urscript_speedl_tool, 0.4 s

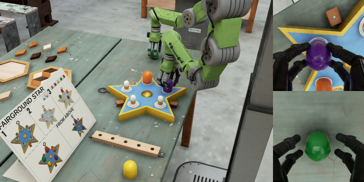R 118 905 1733, 0 100 0, -34 0 -94, 69, tips 18 -43 146, 18 42 146, -18 42 146, -18 -42 146. L 164 860 1305, 0 100 0, -73 0 -68, 30, tips 19 22 146, 18 -24 146, -18 -24 146, -18 24 146. Base. Camera 941, 0 57 82, 100 0 0

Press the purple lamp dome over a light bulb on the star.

speedl(in_tool([0.000, 0.000, 0.000, 0.00, 0.00, 0.00]), a=5) # right
rq_move(116) # right
set_thumb([0.000, 0.000, 0.000]) # right
set_index([0.000, 0.000, 0.000]) # right
set_middle([0.000, 0.000, 0.000]) # right
set_ring([0.000, 0.000, 0.000]) # right
speedl(in_tool([0.001, 0.001, 0.015, 0.00, 0.00, 0.00]), a=5) # left
rq_move(226) # left
set_thumb([0.002, -0.008, -0.005]) # left
set_index([0.000, 0.010, -0.008]) # left
set_middle([0.000, 0.010, -0.006]) # left
set_ring([0.000, -0.008, -0.006]) # left
set_base([0.000, 0.000, 0.000])
